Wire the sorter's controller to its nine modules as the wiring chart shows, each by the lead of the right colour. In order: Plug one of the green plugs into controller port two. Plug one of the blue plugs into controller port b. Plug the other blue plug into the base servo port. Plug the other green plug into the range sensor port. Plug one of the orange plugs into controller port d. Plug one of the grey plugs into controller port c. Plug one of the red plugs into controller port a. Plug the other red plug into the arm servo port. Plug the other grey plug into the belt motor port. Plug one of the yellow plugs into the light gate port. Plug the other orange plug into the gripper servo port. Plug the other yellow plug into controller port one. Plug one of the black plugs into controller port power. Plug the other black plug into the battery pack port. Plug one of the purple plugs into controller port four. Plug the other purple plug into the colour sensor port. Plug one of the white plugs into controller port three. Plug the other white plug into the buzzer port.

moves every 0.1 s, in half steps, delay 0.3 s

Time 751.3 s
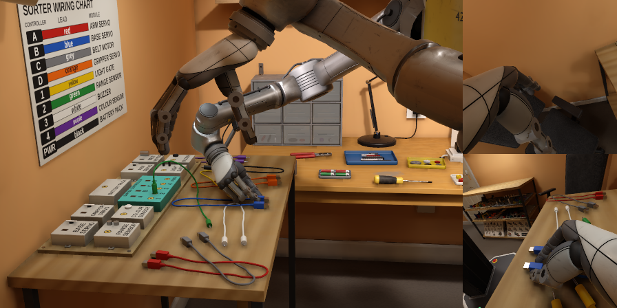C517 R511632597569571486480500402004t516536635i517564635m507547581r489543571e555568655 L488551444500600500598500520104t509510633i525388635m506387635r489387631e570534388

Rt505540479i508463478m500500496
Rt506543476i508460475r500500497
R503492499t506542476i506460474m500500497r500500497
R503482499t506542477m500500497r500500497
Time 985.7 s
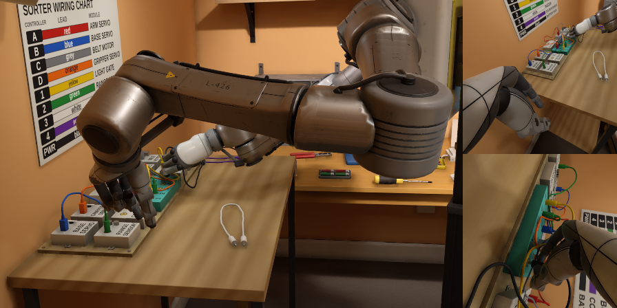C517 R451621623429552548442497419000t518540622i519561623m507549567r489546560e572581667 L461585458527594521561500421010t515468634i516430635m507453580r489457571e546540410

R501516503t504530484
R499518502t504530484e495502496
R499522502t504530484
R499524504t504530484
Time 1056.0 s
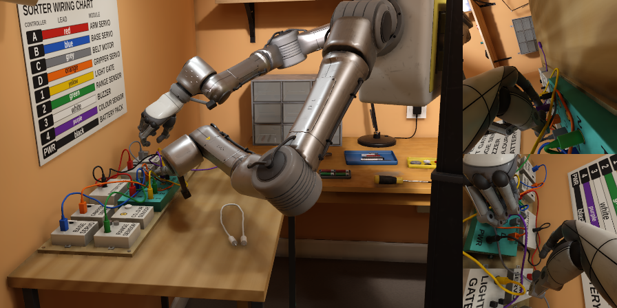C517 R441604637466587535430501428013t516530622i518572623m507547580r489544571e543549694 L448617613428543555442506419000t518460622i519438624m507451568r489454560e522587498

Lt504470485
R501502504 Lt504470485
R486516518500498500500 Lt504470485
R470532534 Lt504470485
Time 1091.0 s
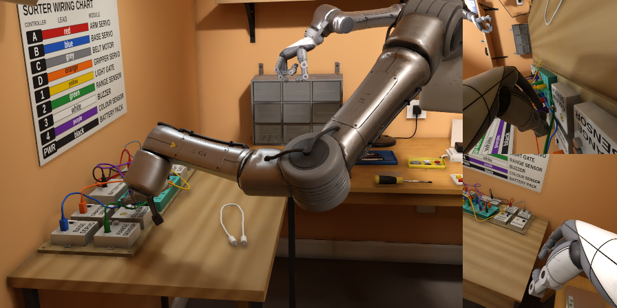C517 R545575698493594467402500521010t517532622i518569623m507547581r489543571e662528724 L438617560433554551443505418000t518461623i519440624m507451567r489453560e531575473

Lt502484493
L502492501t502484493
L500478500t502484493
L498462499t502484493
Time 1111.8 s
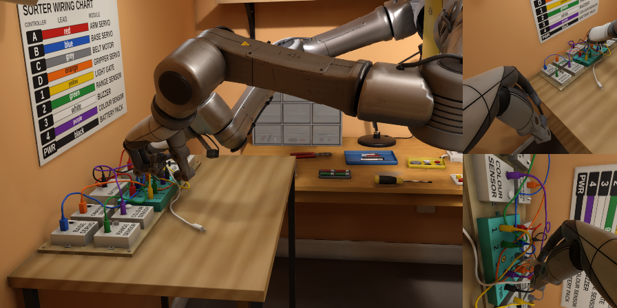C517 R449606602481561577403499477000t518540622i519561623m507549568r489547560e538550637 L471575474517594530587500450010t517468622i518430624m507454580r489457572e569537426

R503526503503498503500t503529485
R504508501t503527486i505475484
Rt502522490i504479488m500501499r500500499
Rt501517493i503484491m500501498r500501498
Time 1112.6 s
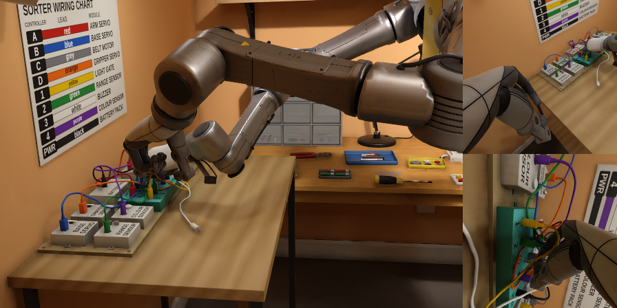C517 R447617605478554581403498475000t518540622i520561623m507550566r489548559e540558631 L471575474517594530586500450010t517468622i518430624m507454580r489457572e569537426

Rt502514494
Rt501514494
Rt501514494
R504498501t501514494
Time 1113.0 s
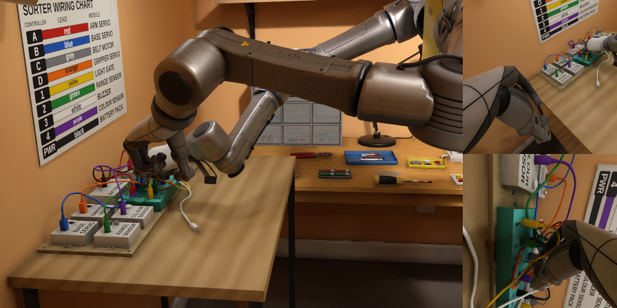C517 R447617605478555581403498475000t518540622i519562624m507549567r489547560e540558632 L471575474517594530586500450010t517468622i518430624m507454580r489457572e569537426

R504500501t501514494
R504502501t501514494
R504504501t501514494
R502504501t501514494
R502506501t501514494
R504508501t501514494
R504508501t501514494
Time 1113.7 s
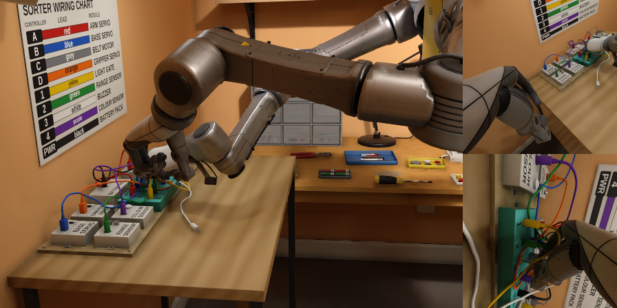C517 R447618605478555581403498475000t518540622i519562624m507549567r489547560e540558631 L471575474517594530586500450010t517468622i518430624m507454580r489457572e569537426

R504502501503500499500t501515494
Rt502518493i504483491
Rt502521491i504480488
Rt503524489i505477486
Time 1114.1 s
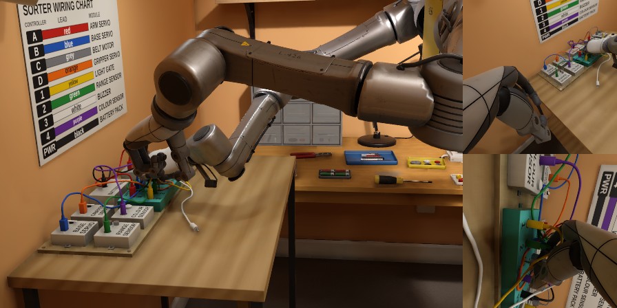C517 R447620605478555581403498475000t518540622i519562624m507549567r489547560e541559630 L471575474517594530586500450010t517468622i518430624m507454580r489457572e569537426

Rt503528486i506474483
R501504503t504530484i507472480
R501508504t504530484
R503516503t504531483
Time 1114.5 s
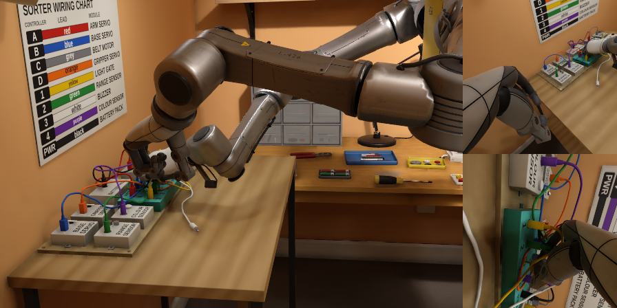C517 R447620605478554581403499475000t518540622i519561623m507549567r489547560e541559630 L471575474517594530586500450010t517468622i518430624m507454580r489457572e569537426

R503522503t504531483
R503524505t504531483
R503528505t504531484i506473481
R503526505t504531484
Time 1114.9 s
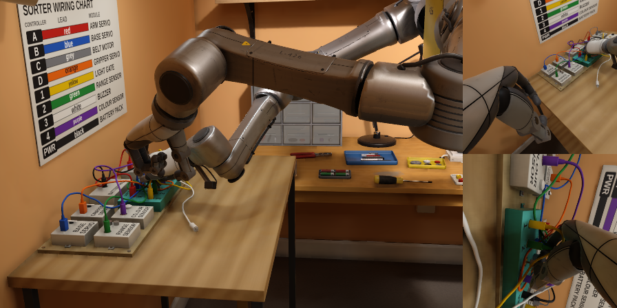C517 R447621605478554581403499475000t518540622i519560623m507549567r489547560e541560629 L471575474517594530586500450010t517468622i518430624m507454580r489457572e569537426

Rt504531484
Rt504531484
Rt504531484
Rt504531484i506473481
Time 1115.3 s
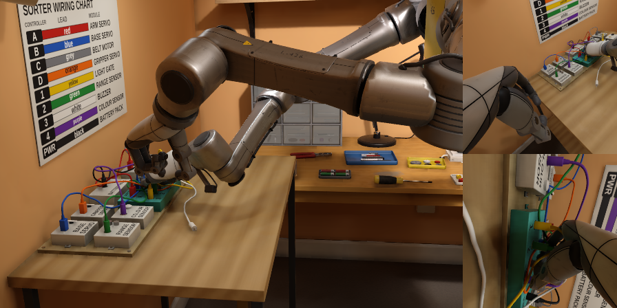C517 R447623605478554581403498475000t518539622i519560623m507549567r489547560e542561628 L471575474517594530586501450010t517468622i518430624m507454580r489457572e568537427

Rt504531484
R503520505503500499500t504530485
Rt502522490i504481488m500499503r500498503
Rt500505497i501497497m500499506r500499505
Rt499493500i499510500m500499510r500497508
Rt498491500i498512501m499501509r500499506
Rt498490501i498513502m499500509r500499505
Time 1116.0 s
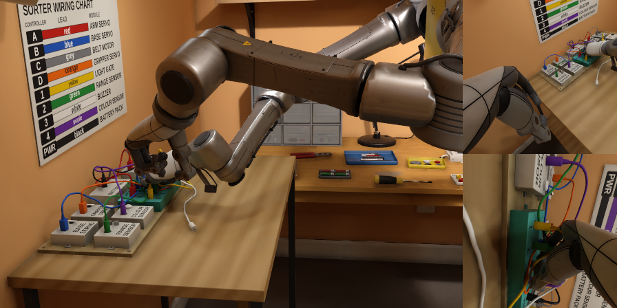C517 R447623605478555581403497475000t518539622i519560623m507548569r489546562e542562628 L471575474517594530586500450010t517468622i518430624m507454580r489457572e568538427

Rt498491502i498509502m499500506r500499504
Ri499507501m500499504
R506504502t499494502m500500501
R509490490t499494501i499504500m500500499
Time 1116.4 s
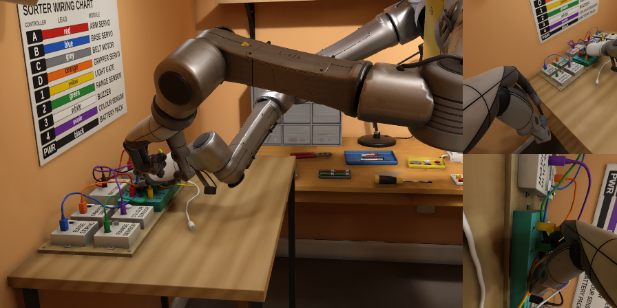C517 R447624605478556580403497475010t517532621i518571623m506548580r489544569e542562628 L471575474517594530586500450010t517468622i518430624m507454580r489457572e568538427

R511470478501500498500m500500498
R510444476485498493500t500504499i500496499m500500498r500500499e483458526
R510420482466496489500t501515497i502486496m500499496r500500497
R509410490454496487500t500502500i500499500m500500499r500501500
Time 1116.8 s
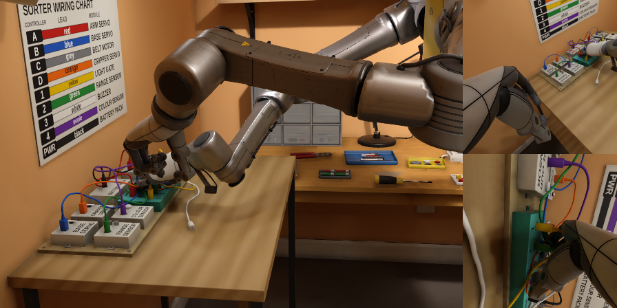C517 R447623604478556580403498475019t516526623i517576624m506547582r489543572e542562628 L471575474517594530586500450010t517468622i518430624m507454580r489457572e569537426

R511414491446496485500t500499500i500500501r500500501
R517424480444496484500
R524440466445496482500
R534462454445496482500e508494540
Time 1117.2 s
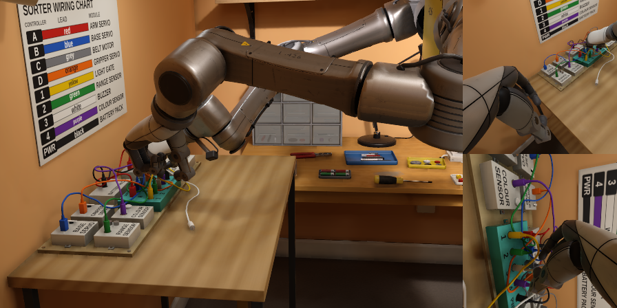C517 R449609599481575563404499473009t517533622i518570623m507547579r489544570e539553640 L471575474517594530586500450010t517468622i518430624m507454580r489457572e569537426

R538484449445496482500
R539506452443496481500
R538524455443496481500
R534540461444496479500
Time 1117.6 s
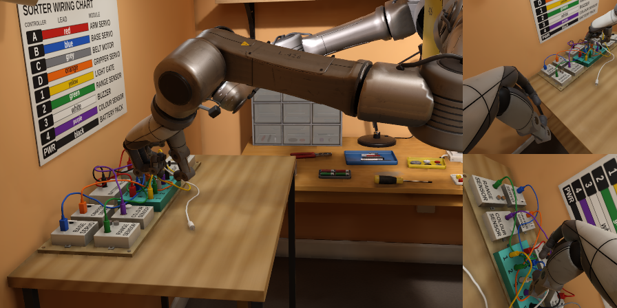C517 R455600590490595530405499470013t516530622i518571624m507547580r489543571e540549652 L471575474517594530586500450010t517468622i518430624m507454580r489457572e569537426

R530550466445496480500
R524554470447496481500
R520552477452498485500
R516544482460498487500
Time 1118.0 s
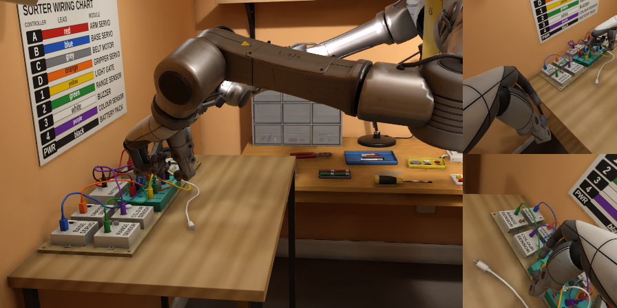C517 R462606579503600491406500467013t516530622i518571624m507547580r489543571e544557657 L471575474517594530586500450010t517468622i518430624m507454580r489457572e569537426

R514536488470498490500
R508520494481500494500
R504506499
hold
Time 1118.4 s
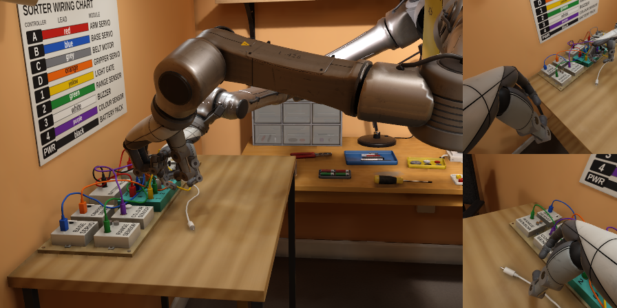C517 R466616573514592462406500465013t516530622i518571624m507547580r489543571e550568659 L471575474517594530587500450010t517468622i518430624m507454580r489457572e569537426

hold
R513500473500504500500
R522508444500510500500e502522463
R529532432500512500500e508536450
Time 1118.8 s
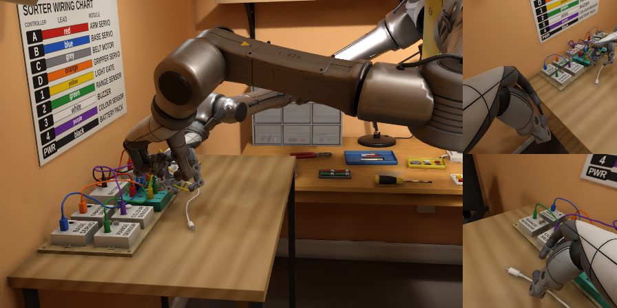C517 R466618572516589457406500465013t516530622i518571624m507547580r489543571e552570659 L471575474517594530586500450010t517468622i518430624m507454580r489457572e569537426

R524554445501510503500
R514566469
R505562491
R503548505
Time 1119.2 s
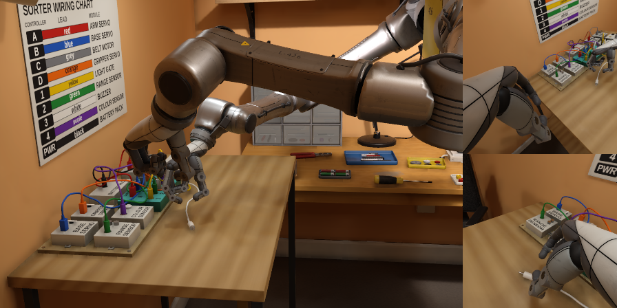C517 R470622561514589457404500471013t516530622i518571624m507547580r489543571e553574653 L471575474517594530586500450010t517468622i518430624m507454580r489457572e569537426

R503532505
R503514503500502500500
hold
hold
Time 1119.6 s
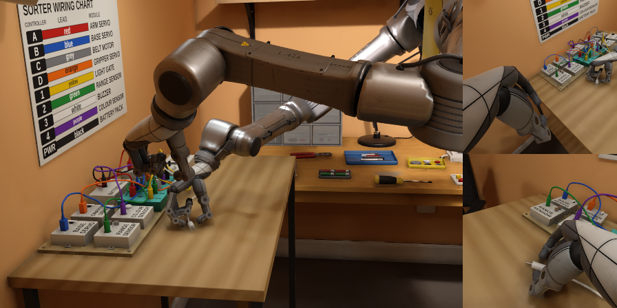C517 R471634559512589457404500472013t516530622i518571624m507547580r489543571e556581647 L471575474517594530586500450010t517468622i518430624m507454580r489457572e569537426

hold
Rt500501500i500498500
Rt500504500i500495500
hold
Rt501504500i501495500
Rt501504500i501495500
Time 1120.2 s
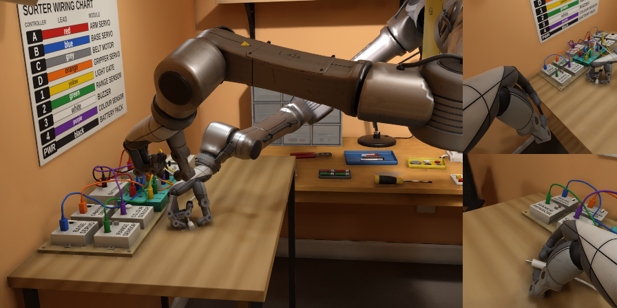C517 R471635559512589457404500473012t516531622i518571623m507547580r489543571e556582647 L471575474517594530586500450010t517468622i518430624m507454580r489457572e569537426

Rt500504500
Rt501504500i500496500
Rt501504500i500496500
Rt500504499i500495498
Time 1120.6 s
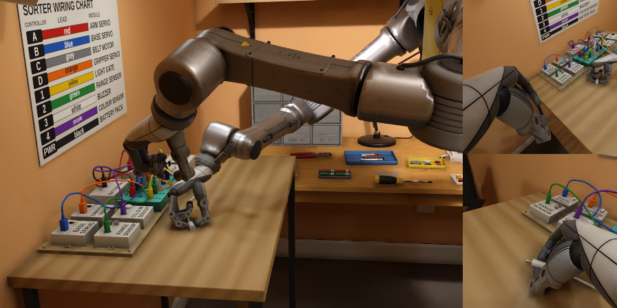C517 R471635559512589457404500473004t517536622i519564623m507547580r489543571e556582647 L471575474517594530586500450010t517468622i518430624m507454580r489457572e569537426

Rt501515494i503484491m500500497r500500497
Rt503526487i506475483
Rt502522490i504479487m500500496r500500497
Rt501517493i503484491m500500497r500500497
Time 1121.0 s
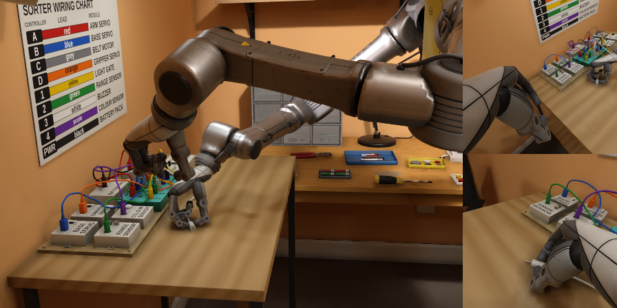C517 R471635559512589457404500473000t518538622i519563624m507547580r489543571e556581647 L471575474517594530586500450010t517468622i518430624m507454580r489457572e569537426

R502490501t501513496i502489495m500500497r500500497
R502482501t501513496m500500497r500500497
R501468503t501513495m500500497r500501497
R501460503t501513495i502488494m500500497r500501497
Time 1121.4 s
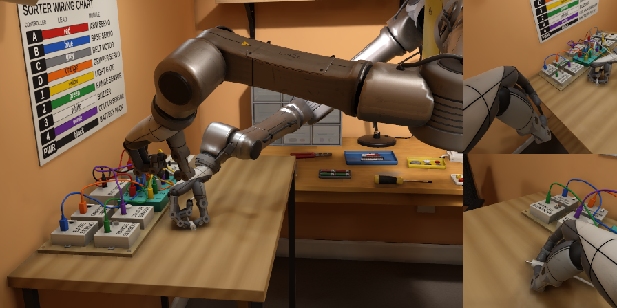C517 R471635559512589457404500473000t518539621i520561622m507547575r489543567e556582647 L471575474517594530586500450010t517468622i518430624m507454580r489457572e569537426

R502458501t501513495m500500497r500501497
R504464499t501513495m500500497r500501497
R504478501t501513495m500501498
Rt501513495m500501498r500501499
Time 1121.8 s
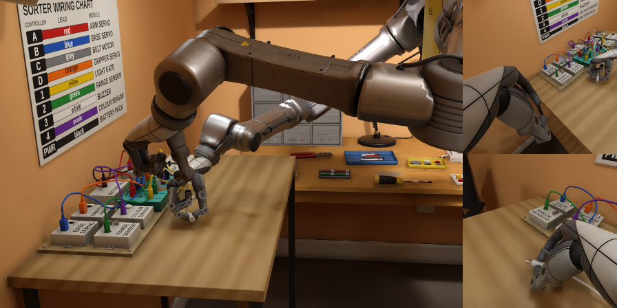C517 R471629559512589457404500473000t518539622i519561623m507547571r489544563e556580648 L471575474517594530586500450010t517468622i518430624m507454580r489457572e569537426

R501496503t501513495m500502499r500502499
Rt501513495m500501499
Rt501513495
Rt501513495
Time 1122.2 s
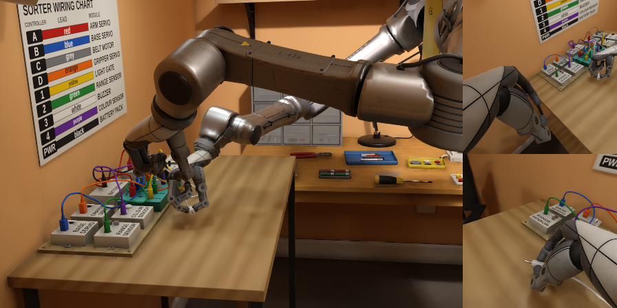C517 R471625559512589457404500473000t518539622i519561623m507548568r489546561e555579649 L471575474517594530586500450010t517468622i518430624m507454580r489457572e569537426

R503484503504500501500t501513495
R502458507511500504500t501513495e481472506
R500428513521500507500t501513495
R501404517530500510500t501516493i503485492
R499392523534500511500t501519492i503482490
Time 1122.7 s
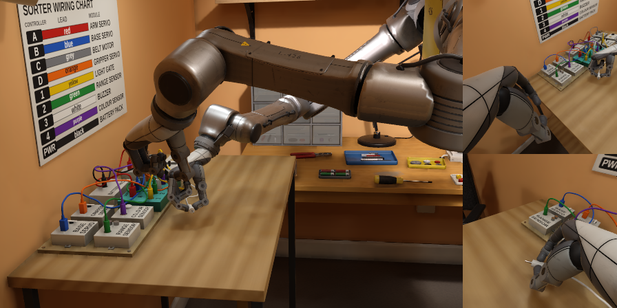C517 R471623560512590458404500473000t518539622i519561623m507549567r489547560e554578650 L471575474517594530586500450010t517468622i518430624m507454580r489457572e569537426

R498390533537500510500t502522490i503480488
R494404551537500510500t502525488i501478486
R489426572537500510500t503528486i503476484e474424527
R487450591537500510500t503529485i505475483
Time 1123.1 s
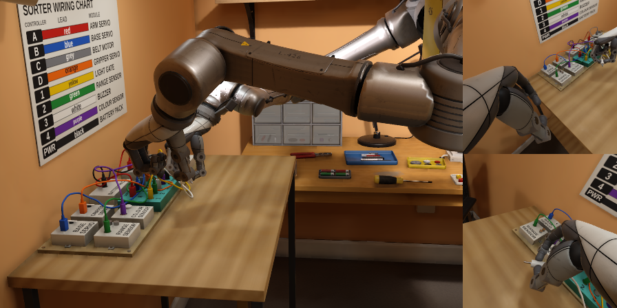C517 R470605564505597478404498473000t518539622i522560623m507549567r489547560e548568653 L471575474517594530586500450010t517468622i518430624m507454580r489457572e569537426

R484470602537500510500t503529485
R482484606537500510500t503528485
R484490606537500510500t503526486i505476484
R484490606537502510500t502524488i504479487e503468535
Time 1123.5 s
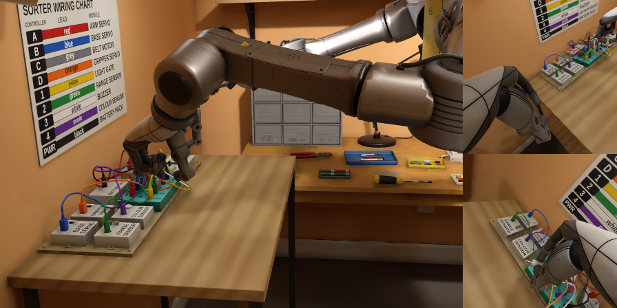C517 R467591581497600503404498473000t518540622i519560623m507549567r489547560e543553659 L471575474517594530586500450010t517468622i518430624m507454580r489457572e569537426

R482492606539502510500t502521490i504481489e506468533
R482492606537502510500t501516493i502486493m500500499e507472532
R484492606537502510500t501514494i502487494e509478530
R484492606536502512500t501513495i502489495e511480531
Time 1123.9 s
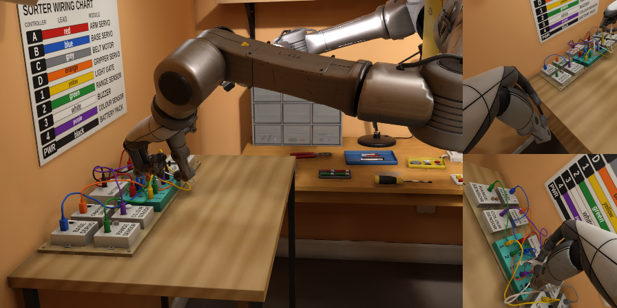C517 R463589603490595529404498474000t518540622i520561623m507549567r489547560e545547668 L471575474517594530586500450010t517468622i518430624m507454580r489457572e569537426

R482492606536500512500t501513495i502488494m500500501
R482494608537500510500t501513495
R484496608537502510500t501513494
R484498606536502512500t501513494
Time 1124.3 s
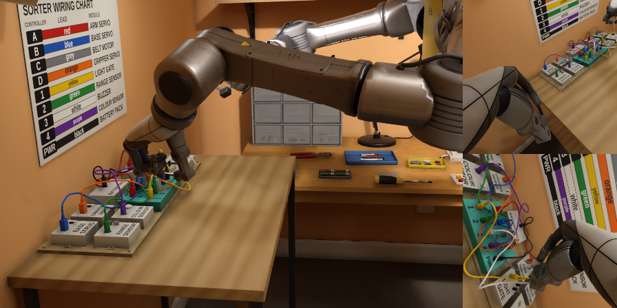C517 R459588623484585549404497474000t518539622i520561623m507549567r489547560e547542675 L471575474517594530586500450010t517468622i518430624m507454580r489457572e569537426

R484500606536502512500t501513494e512494521
R484518602534502511500t501515494i503487493e510504514
R485544592529502509500t501513495i503488494e511526506
R492578571523502507500t501515494i503487493e510546495
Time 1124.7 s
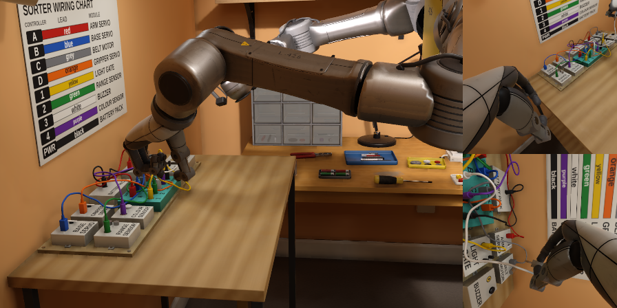C517 R454586649478566572404497474000t518539622i519561623m507549568r489547560e551540682 L471575474517594530586500450010t517468622i518430624m507454580r489457572e569537426

R495598542515500505500t501518492i501484490e503558478
R498604520511498504500t502521490i501481488e500564468
R501594509508500502500t502524488i500479487e499560464
R503576505505500504500t503527486i500478486e500550468
